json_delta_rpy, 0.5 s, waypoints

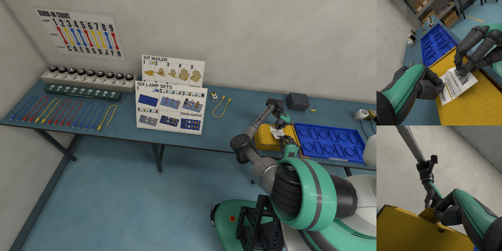R 437 0 905, 96 6 -27, 28 -11 95, 0, tips 15 41 124, 23 50 125, 4 53 124, -12 50 121, -28 50 110. L 519 2 892, 0 0 -100, -5 100 0, 0, tips 15 -45 123, 21 -51 126, 5 -49 125, -12 -51 122, -28 -53 109. Base. Camera -142 527 1746, 58 2 -82, 10 -99 5

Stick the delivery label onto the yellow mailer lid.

{"right": {"position": {"x": 0.3, "y": 0.2, "z": 0.0}, "thumb": {"thumb_x": 2.0, "thumb_y": 7.0, "thumb_z": -2.0}, "index": {"index_x": -2.0, "index_y": -6.0, "index_z": -2.0}, "middle": {"middle_x": 0.0, "middle_y": -2.0, "middle_z": -1.0}, "ring": {"ring_x": 0.1, "ring_y": 0.1, "ring_z": -0.2}, "little": {"little_x": 0.1, "little_y": 0.0, "little_z": 0.0}}, "left": {"position": {"x": 0.2, "y": 1.1, "z": -5.2}, "rotation": {"roll": 0.1, "pitch": 0.0, "yaw": -0.5}, "thumb": {"thumb_x": 4.4, "thumb_y": -24.7, "thumb_z": -12.9}, "index": {"index_x": -2.1, "index_y": 17.2, "index_z": -8.0}, "middle": {"middle_x": -0.5, "middle_y": 6.2, "middle_z": -3.4}, "ring": {"ring_x": 0.0, "ring_y": -0.2, "ring_z": 0.0}, "little": {"little_x": 0.1, "little_y": 0.0, "little_z": 0.0}}}
